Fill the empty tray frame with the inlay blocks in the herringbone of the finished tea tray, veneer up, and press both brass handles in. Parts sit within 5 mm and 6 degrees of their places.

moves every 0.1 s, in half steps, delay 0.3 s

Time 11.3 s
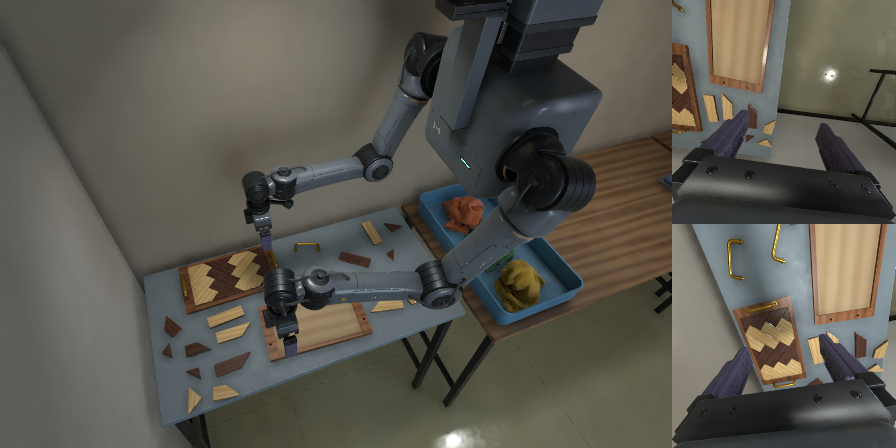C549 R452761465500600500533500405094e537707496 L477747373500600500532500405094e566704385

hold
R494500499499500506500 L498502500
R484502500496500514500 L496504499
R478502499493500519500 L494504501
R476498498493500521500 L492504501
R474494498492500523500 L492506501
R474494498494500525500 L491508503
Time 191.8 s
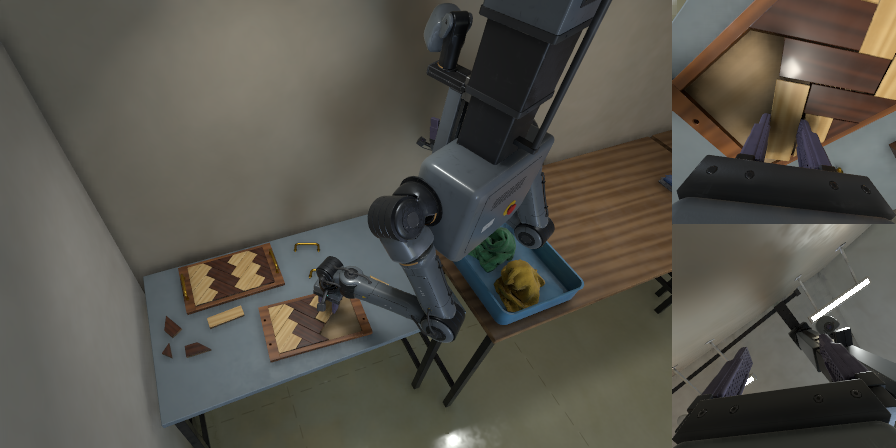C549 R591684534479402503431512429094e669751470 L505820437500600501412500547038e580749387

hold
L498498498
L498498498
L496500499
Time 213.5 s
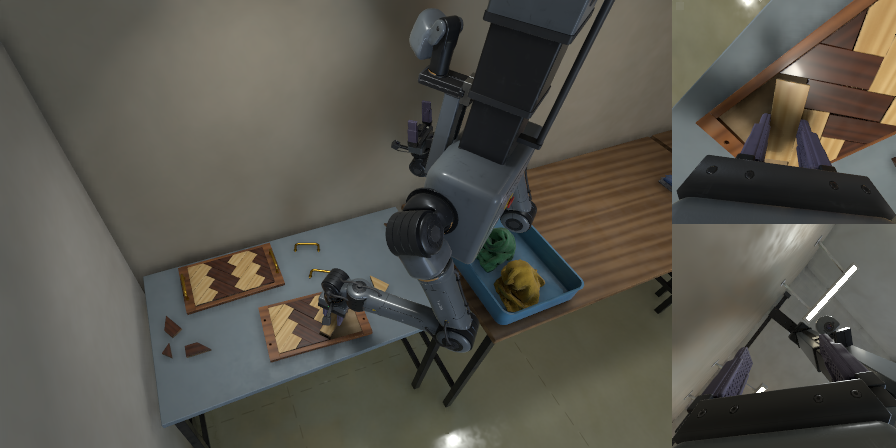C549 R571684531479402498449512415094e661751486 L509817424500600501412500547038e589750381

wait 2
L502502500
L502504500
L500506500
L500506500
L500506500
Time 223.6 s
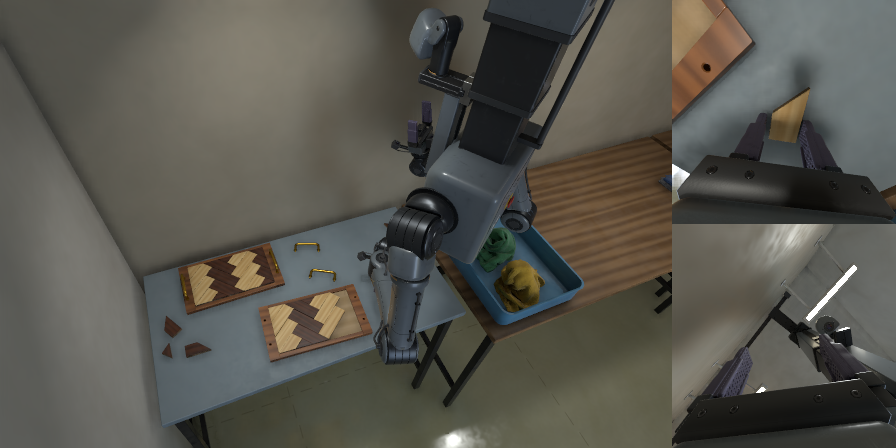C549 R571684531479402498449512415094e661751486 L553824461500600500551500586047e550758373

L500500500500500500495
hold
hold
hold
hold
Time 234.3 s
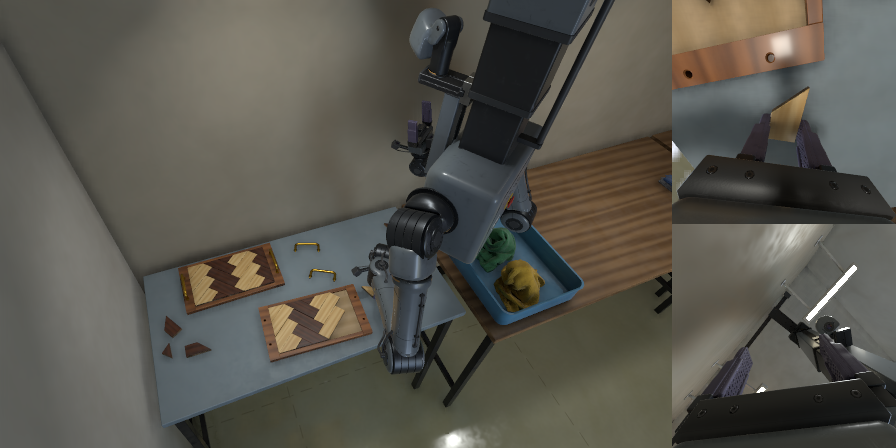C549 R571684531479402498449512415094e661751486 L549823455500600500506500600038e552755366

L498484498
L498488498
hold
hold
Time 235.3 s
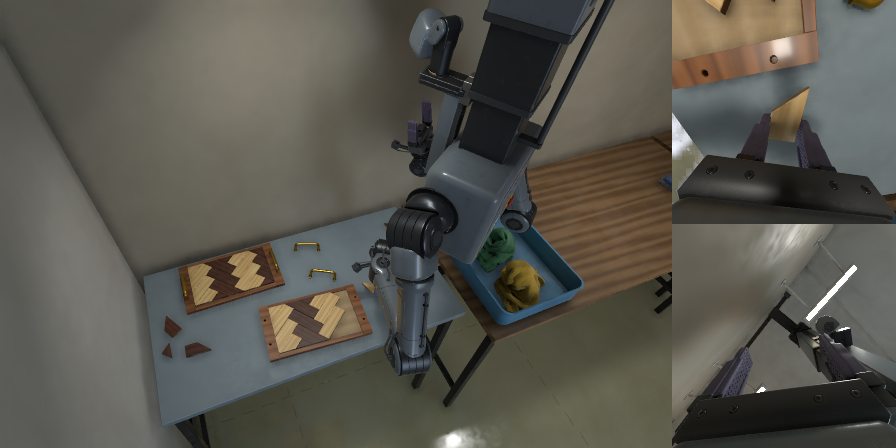C549 R571684531479402498449512415094e661751486 L549817454500600500506500600038e556754365

L483492479500480500500
L481494477500478500500
L481498479500478500500
L481500479500478502500
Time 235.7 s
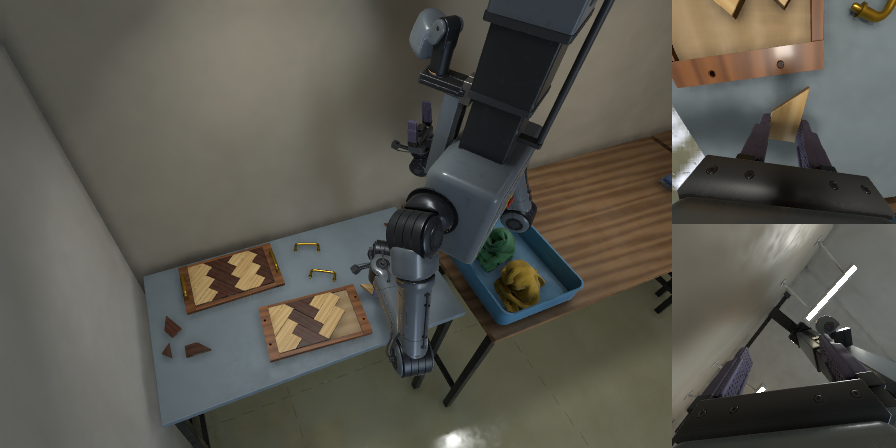C549 R571684531479402498449512415094e661751486 L547816452501600500499500600038e557753363

L479500477500478502500
L477500476500478500500
L481500477500478500500
L481500479500478500500
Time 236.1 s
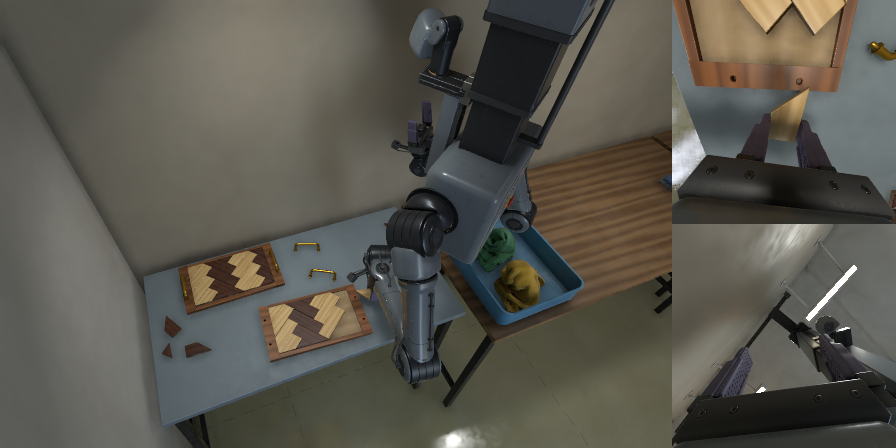C549 R571684531479402498449512415094e661751487 L543816448500600500482500598038e560751359

L477500476500478500500
L479502477500478500500
L479502477500478502500
L479500479500478502500
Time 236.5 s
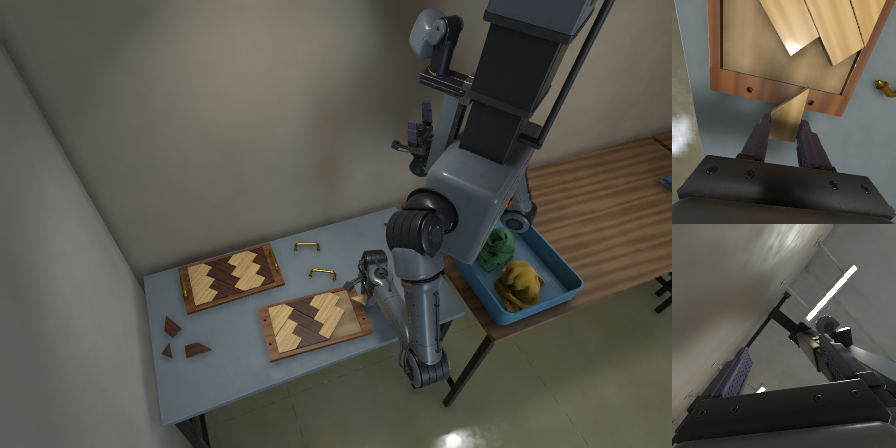C549 R571684531479402498449512415094e661751487 L538816442500600500466500594038e565748357

L479500479500478500500
L479500477500478500500
L479500477500478500500
L478500474500478500500
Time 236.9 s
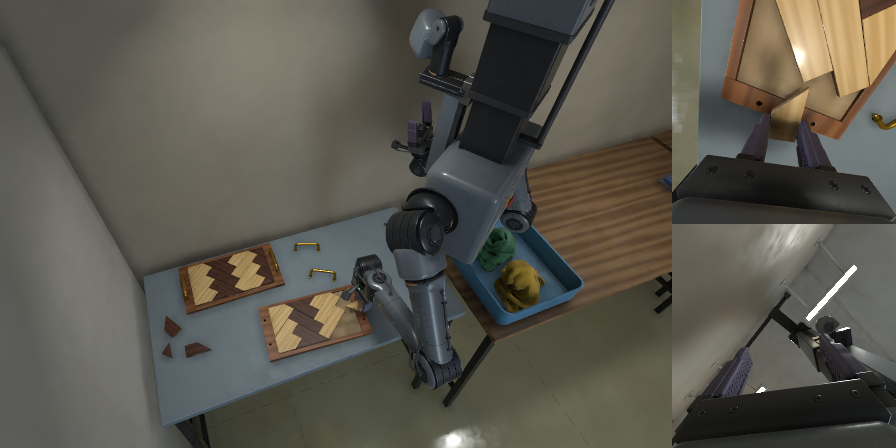C549 R571684531479402498449512415094e661751487 L534816437500600500450500587038e571746356

L477500476500478500500
L479500477500478502500
L481500477500478502500
L482500475500478500500
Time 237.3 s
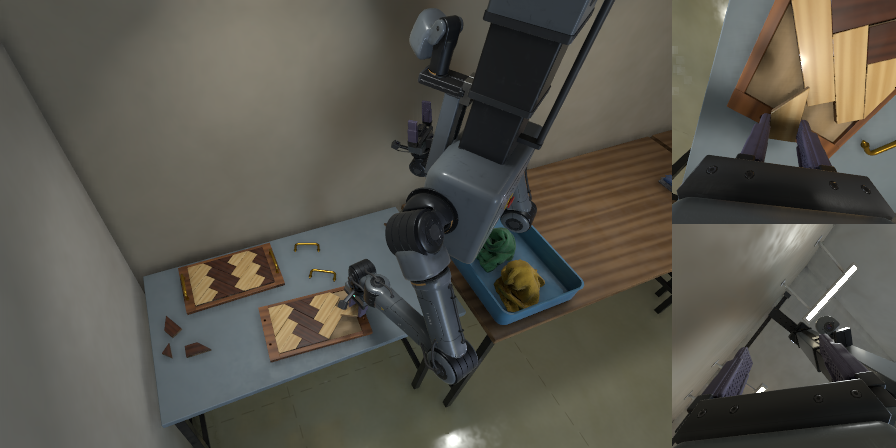C549 R571684531479402498449512415094e661751486 L529816432500600501436500577038e581745359

L483500477500476500500
L483498479500476500500
L479498477498478500500
L478498474498482500500
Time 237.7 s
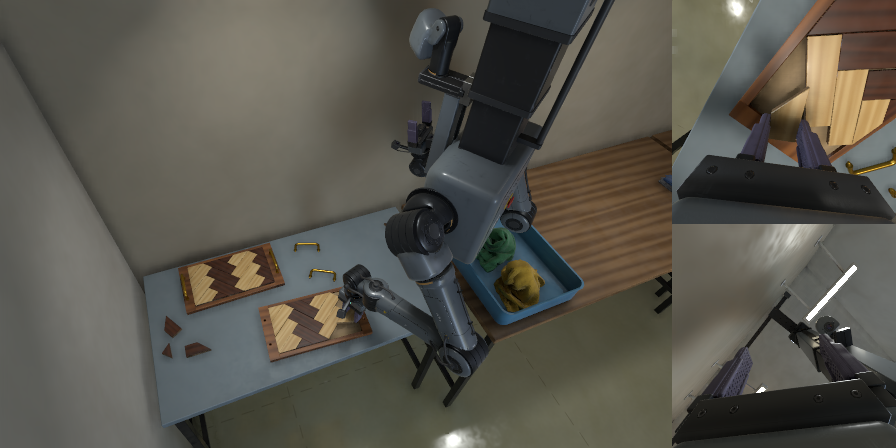C549 R571684531479402499449512415094e661751486 L524816426500600501424499564038e589744364

L477498476500484500500
L482502483
L490508488
L495510491
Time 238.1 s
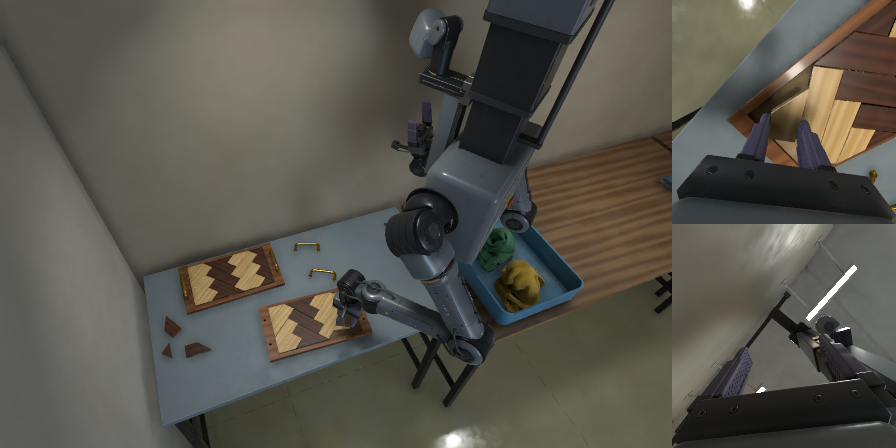C549 R571684531479402498449512415094e661751486 L520816421500600500414500551038e594744372

L499510496
hold
hold
hold
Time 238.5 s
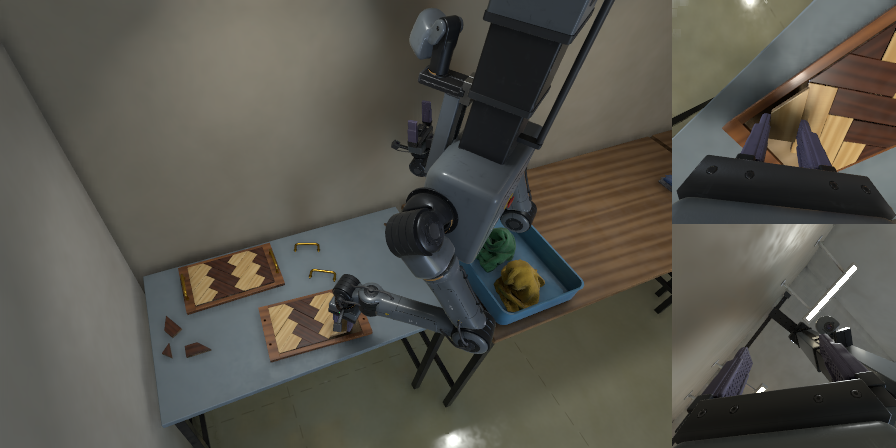C549 R571684531479402498449512415094e661751486 L518817418500600501412500547038e597744378

hold
hold
hold
hold
L502500502500498500500
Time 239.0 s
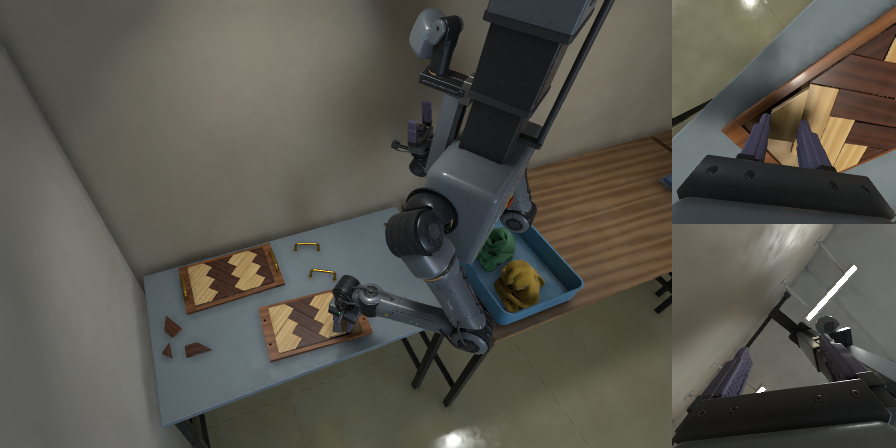C549 R571684531479402498449512415094e661751486 L518818418500600501412500547038e597745377

L502502502
L500504500
L500506500
L500506502
L500504500
L500504500
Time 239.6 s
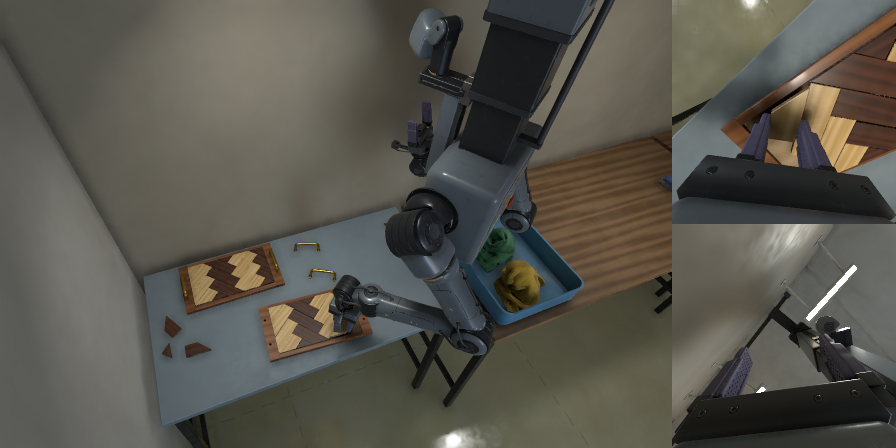C549 R571684531479402498449512415094e661751486 L518818419500600501412500547038e596745377

L500506500
hold
L498502500
L498502498
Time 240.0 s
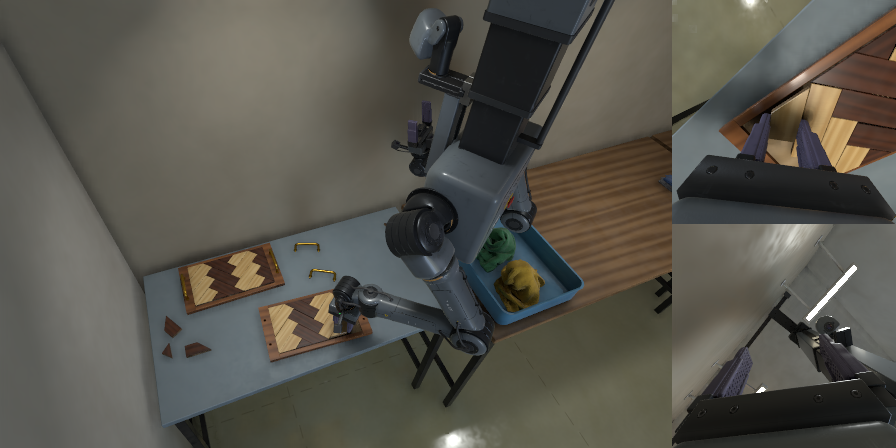C549 R571684531479402498449512415094e661751486 L518819419500600501412500547038e596745377

L498500498
L498500498
L496500497
hold
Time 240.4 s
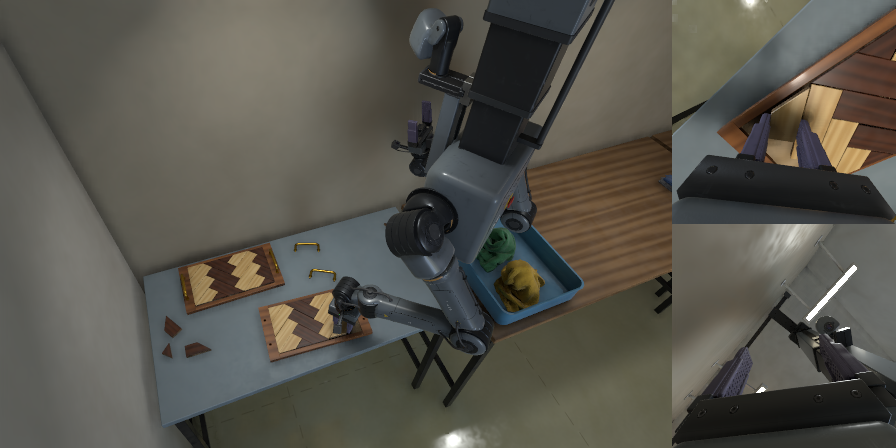C549 R571684531479402498449512415094e661751486 L517820418500600501412500547038e596745377

hold
hold
hold
hold
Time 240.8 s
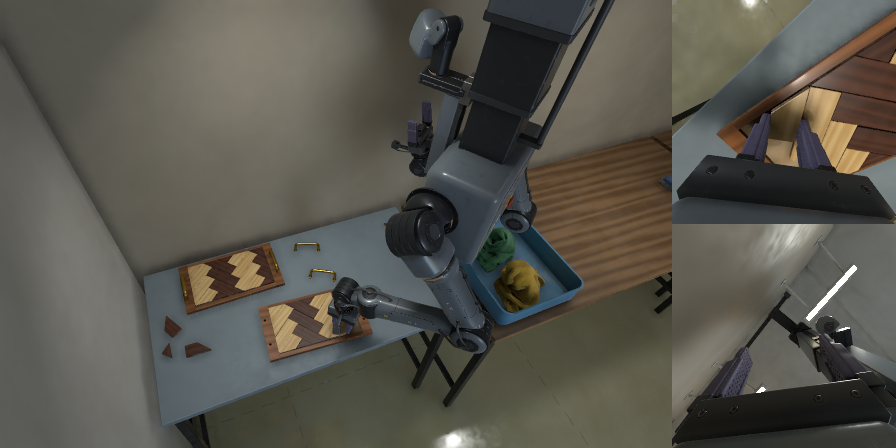C549 R571684531479402498449512415094e661751486 L517820418500600501411500547038e596745378

hold
hold
L500500498
L499500496
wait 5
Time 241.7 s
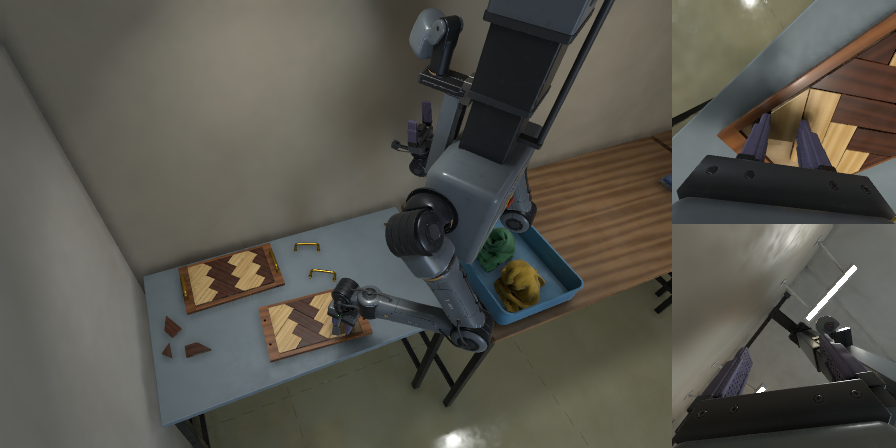C549 R571684531479402498449512415094e661751486 L517820418500600501412500547038e597745379

hold
hold
L500500500500500500514
hold
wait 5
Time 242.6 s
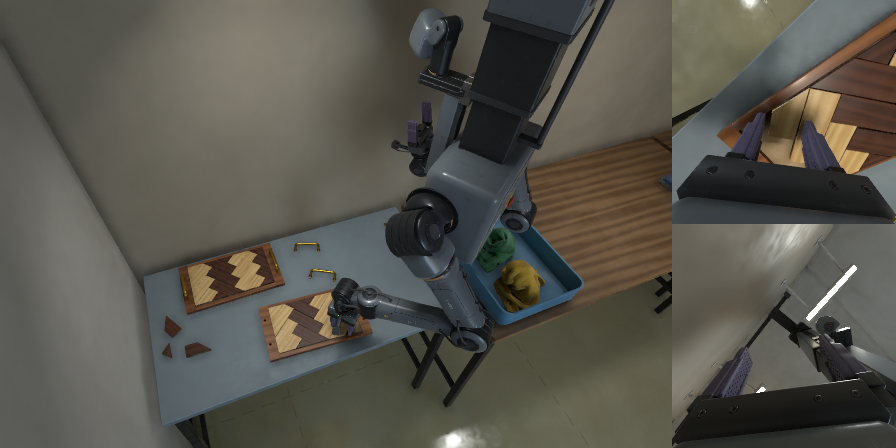C549 R571684531479402498449512415094e661751486 L517820418500600501412500547052e597745379

hold
L500496500
L500490502
L503484509
L505480517
L507486544500508500500
L511494571500516500500
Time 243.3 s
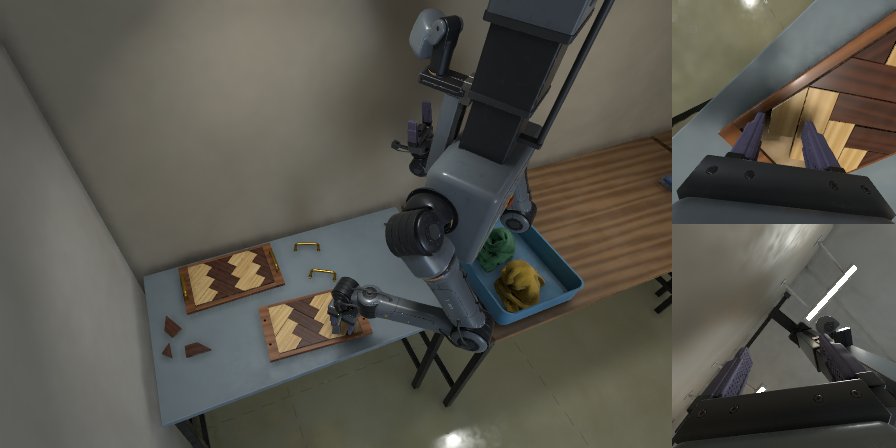C549 R571684531479402498449512415094e661751486 L517819418500600501411500546052e597745379

L515498587500520500500
L520498594500522500500
L522500594500524500500
L518500590500526498500
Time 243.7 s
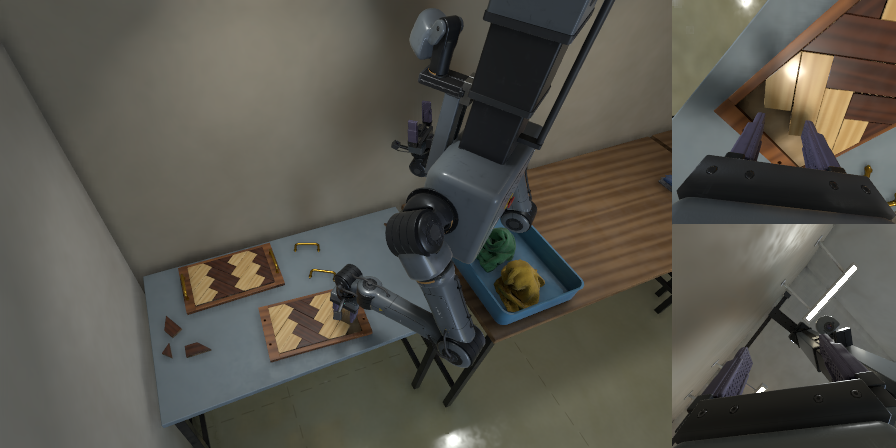C549 R571684531479402498449512415094e661751486 L519816429500600500415500553052e588747370

L518500590502526498500
L518500594502526500500
L518502592500524500500
L518502592500524498500
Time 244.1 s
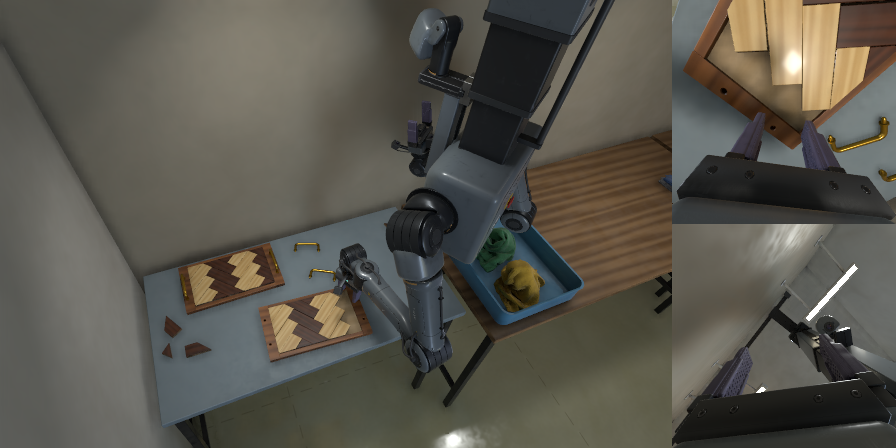C549 R571684531479402499449512415094e661751486 L523816450500600500427500568052e569754369

L522500591500524498500
L524500591502526500500
L521500588502526500500
L519500588500524500500
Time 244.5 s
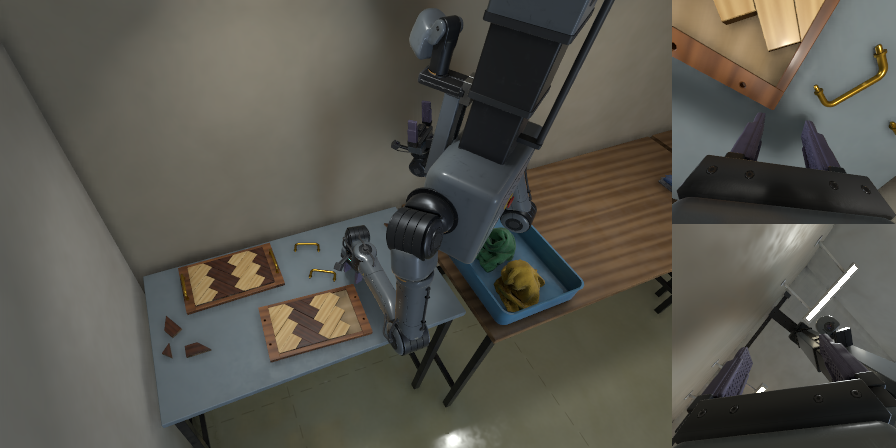C549 R571684531479402499449512415094e661751486 L527816470500600500441500581052e558760382

L519504588500524500500
L518508590500524498500
L518510590502524498500
L519510586502524500500
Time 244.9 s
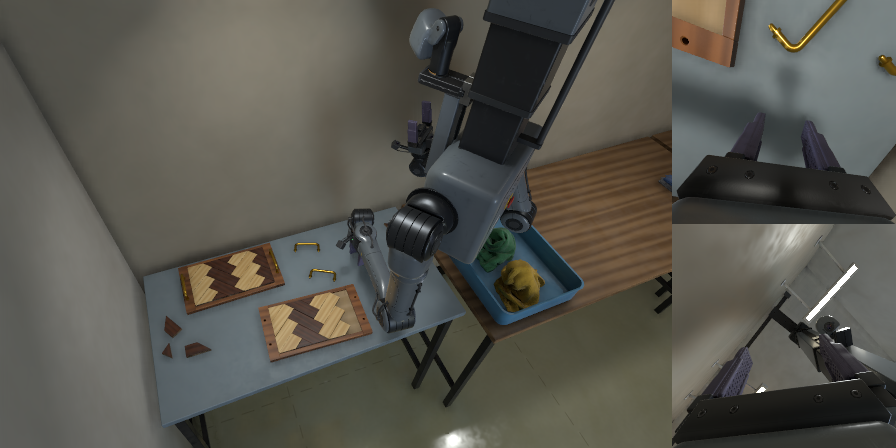C549 R571684531479402499449512415094e661751486 L532817490500600500458500591052e552762399

L516508567500514500500
L513506547
L507504521
hold
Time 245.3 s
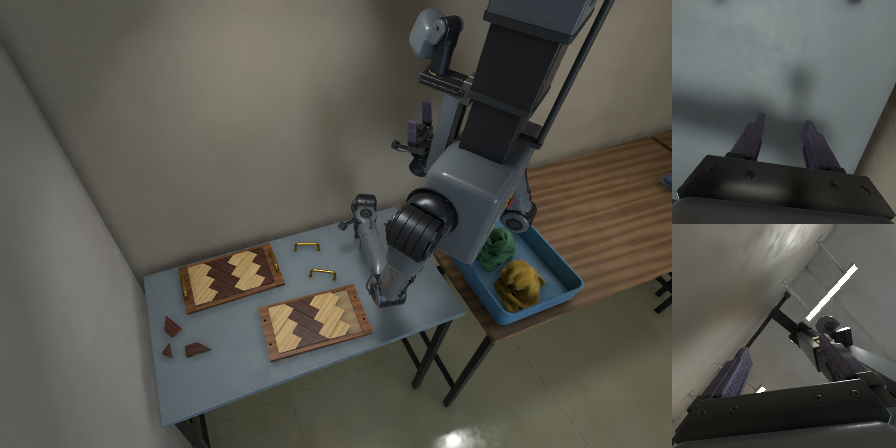C549 R571684531479402499449512415094e661751486 L536819509500600500475500597052e548761418

hold
hold
B500500499
B500500491
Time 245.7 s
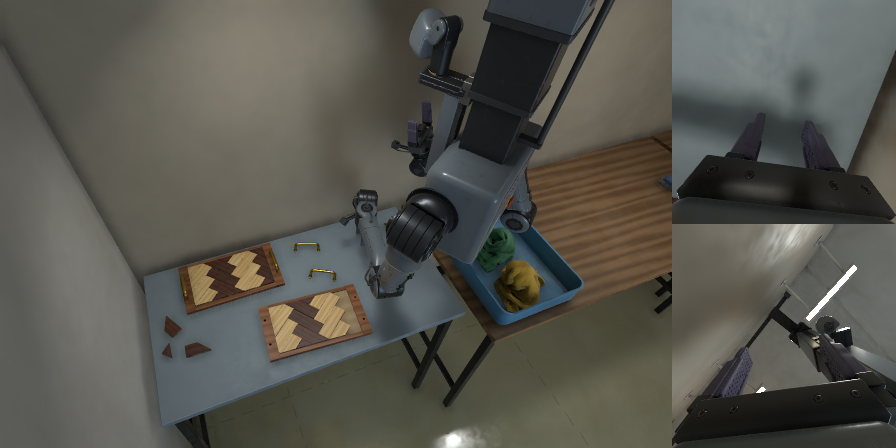C549 R571684531479402499449512415094e661751486 L537820513500600500475500597052e547759424

L500500500 B500500478
B500500462
B500500449
B500500439
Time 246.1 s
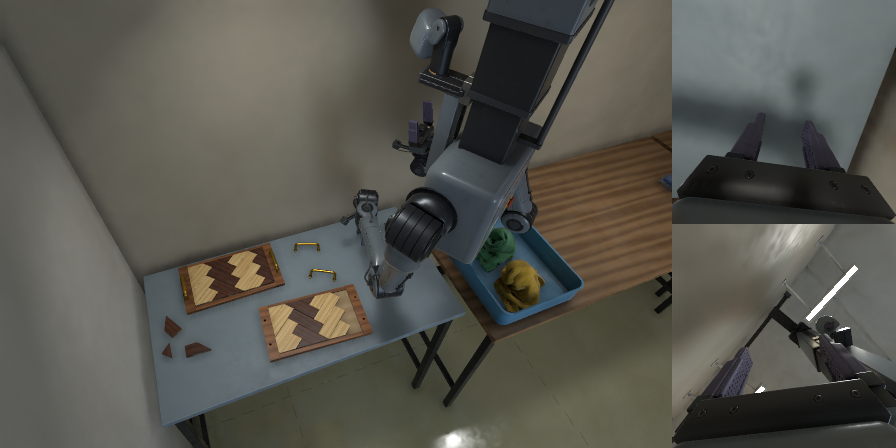C549 R572684531479402499448512416094e661751486 L539820514500600500477500597052e547759424

B500500434
B500500432
B500500434
B500500440
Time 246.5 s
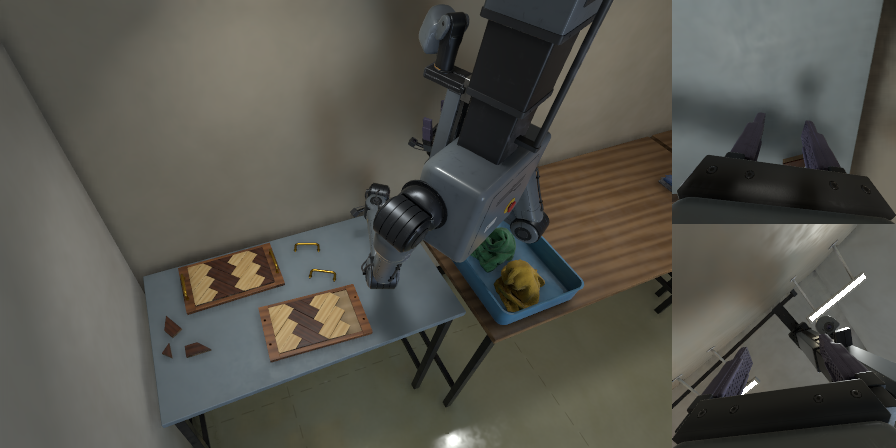C549 R587684534479402502434512426094e667751475 L551820523500600500493500600052e544759431

B500500450
B500500463
B500500478
hold
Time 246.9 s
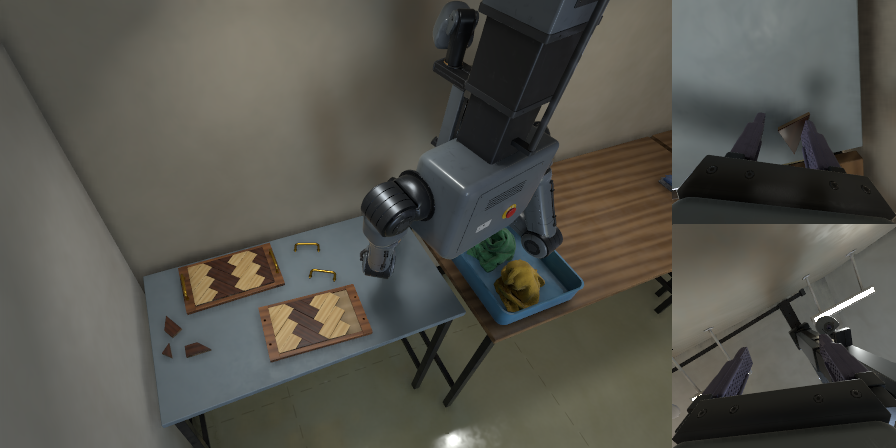C549 R604684533479402506421513440094e671751460 L567820529500600500513500599052e542759442

hold
L500502502 B500500500
L502502502500502500500
L504504503
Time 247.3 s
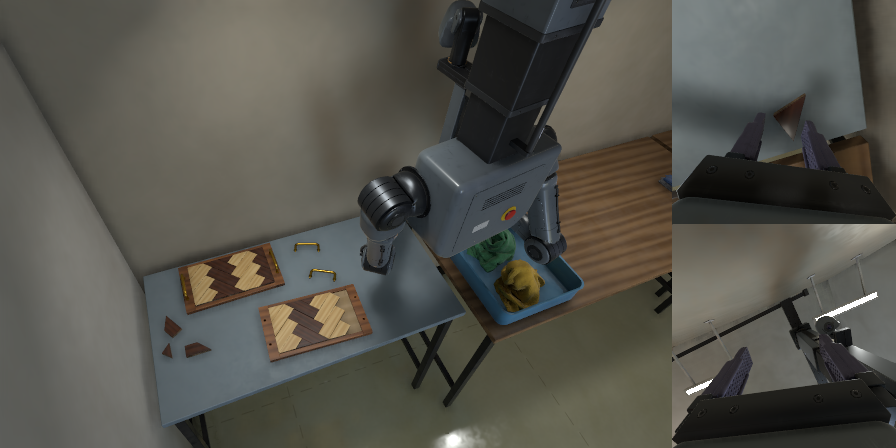C549 R609684532480402508418512444094e672751454 L572820531500600500518500598052e542759446

L504508503500502500500
L503508505500502500500
L503508505
L504508503
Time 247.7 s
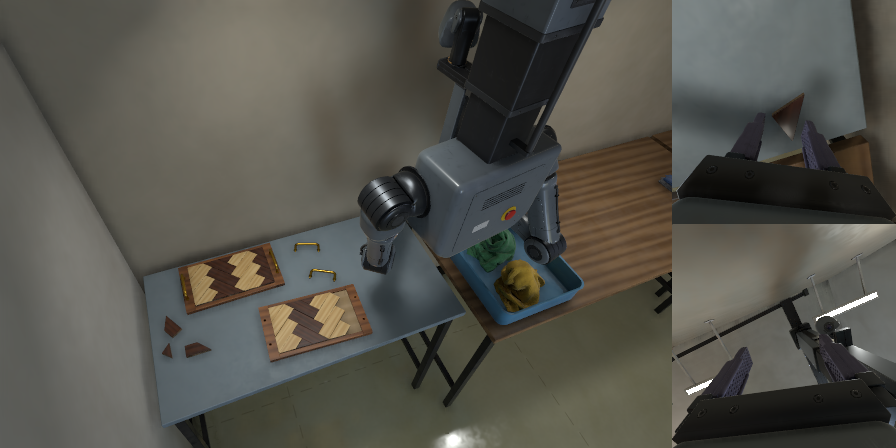C549 R609684532480402508418512444094e672751454 L572820531500600500520500598052e542759446

L502508500
L500508502
hold
L500502500
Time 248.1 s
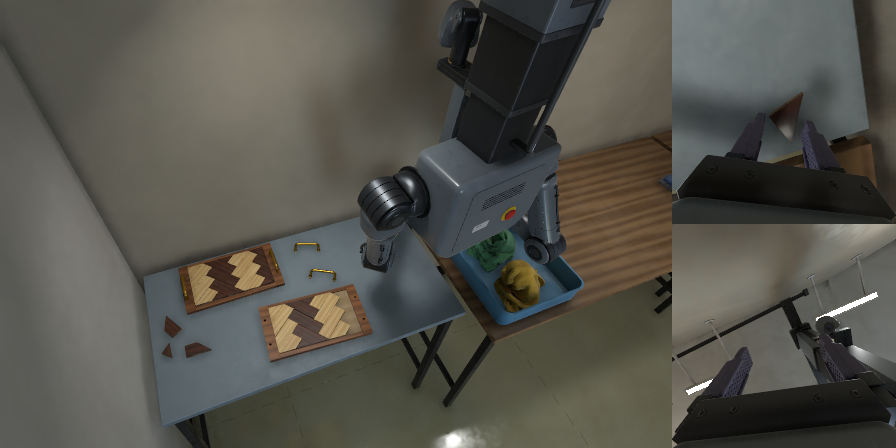C549 R609684532480402508418512444094e672751454 L573822532500600500520500598052e542759447

hold
hold
hold
hold
L500500500500500500495
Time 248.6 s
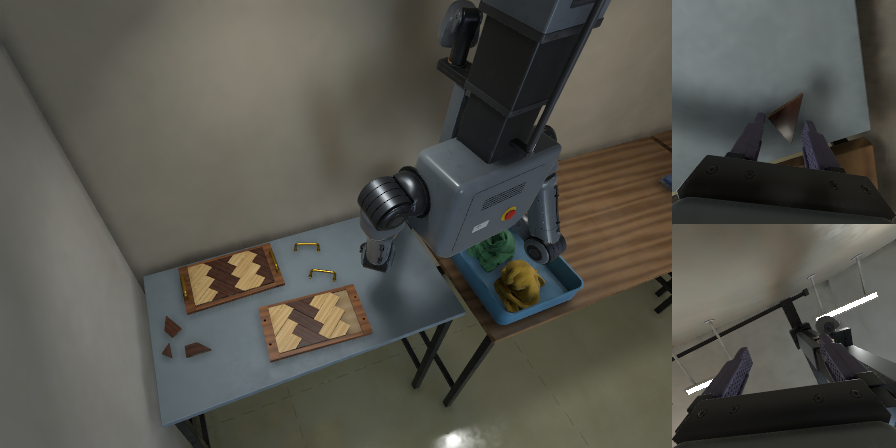C549 R609684532480402508418512444094e672751454 L573823532500600500520500598052e542759448

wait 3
L500500500500500500495
L500500500500500500495
L500500500500500500495
L500500500500500500495
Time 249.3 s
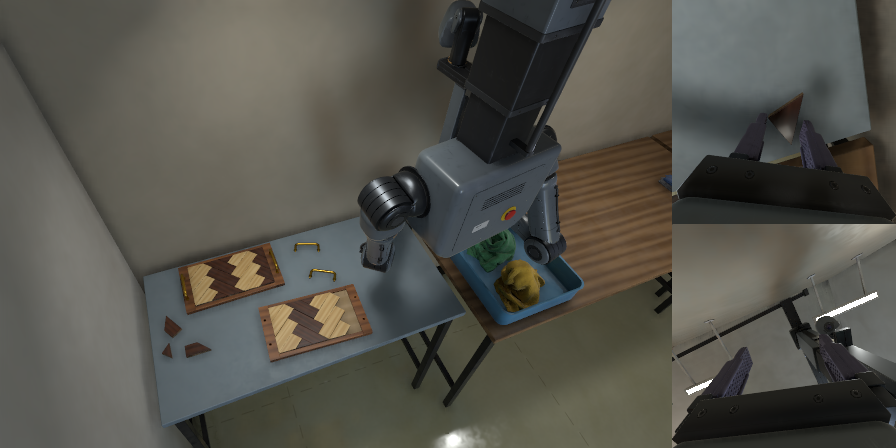C549 R609684532480402508418512444094e672751454 L573823532500600500520500598047e542759448

L500500500500500500495
hold
hold
L500500500500500500495
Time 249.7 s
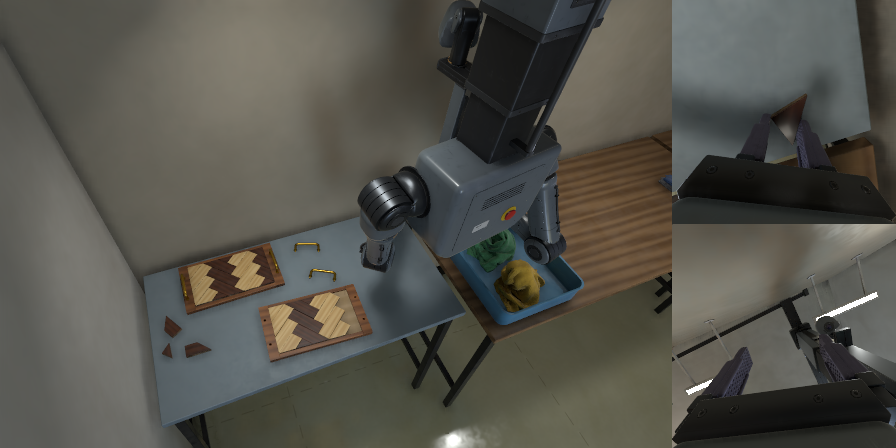C549 R609684532480402508418512444094e672751454 L573823532500600500520500598038e542759448

hold
hold
L500500500500500500515
L500500500500500500508
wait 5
L498500502
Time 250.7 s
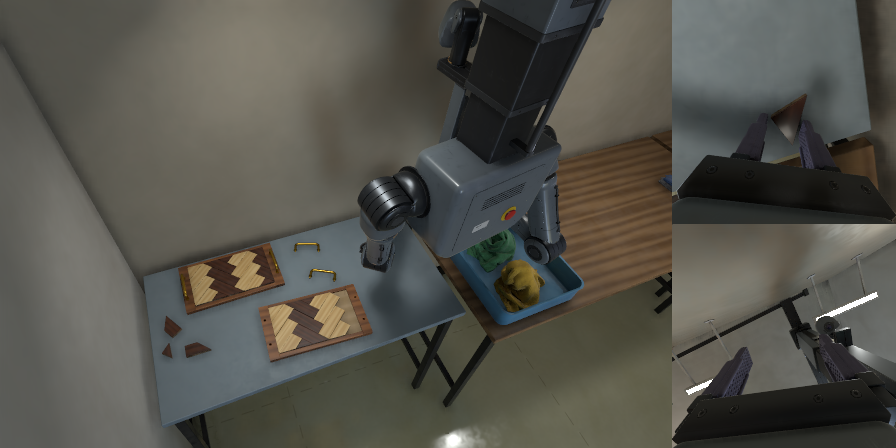C549 R609684532480402508418512444094e672751454 L573823532500600500520500598045e542759448

L496502501500502500500
L496500501
L494500501
L494502501
L494502499
L494502499
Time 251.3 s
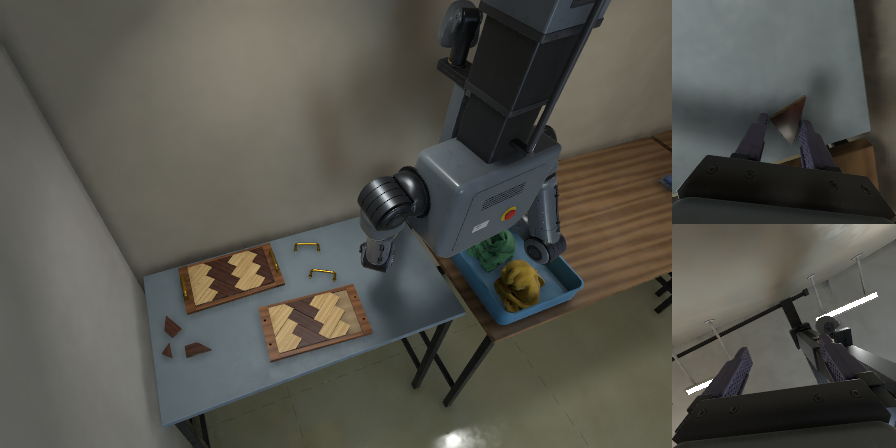C549 R609684532480402508418512444094e672751454 L572824532500600500521500598045e542759448

hold
hold
hold
hold
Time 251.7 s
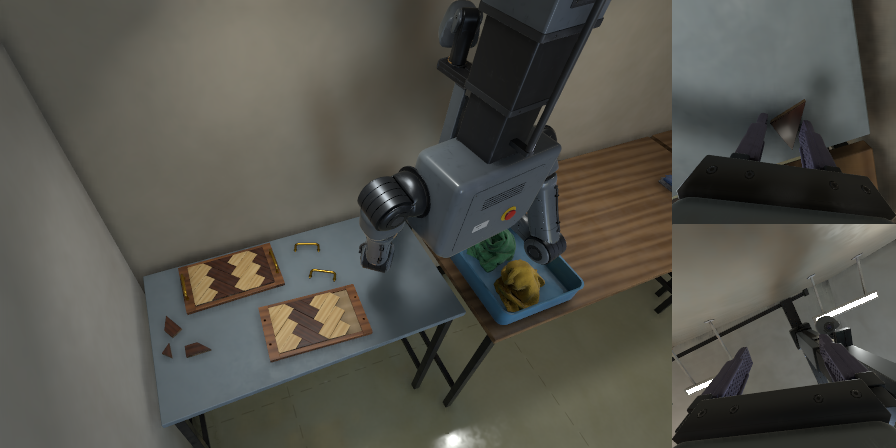C549 R609684532480402508418512444094e672751454 L571824532500600500521500598045e541759448

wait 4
L500500500500500500495
hold
hold
hold
L500500500500502500495
hold
L500500500500500500495
